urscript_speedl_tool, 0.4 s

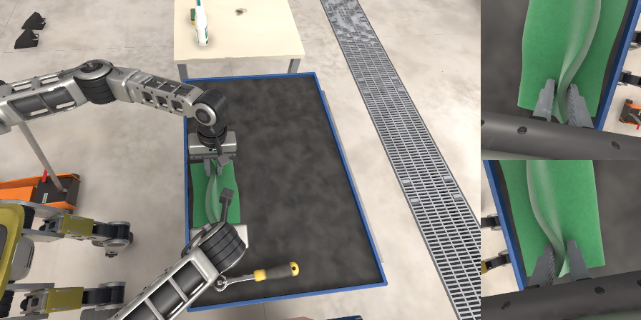R -27 626 130, -8 95 30, 99 4 12, 19. L -46 627 294, -1 97 -25, -99 -4 -11, 19. Camera 648, 4 89 46, 100 -4 0

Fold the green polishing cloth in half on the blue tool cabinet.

speedl(in_tool([0.011, 0.009, -0.031, -0.05, 0.00, -0.02]), a=5) # right
rq_move(244) # right
speedl(in_tool([0.008, -0.006, -0.033, 0.04, 0.01, 0.01]), a=5) # left
rq_move(243) # left
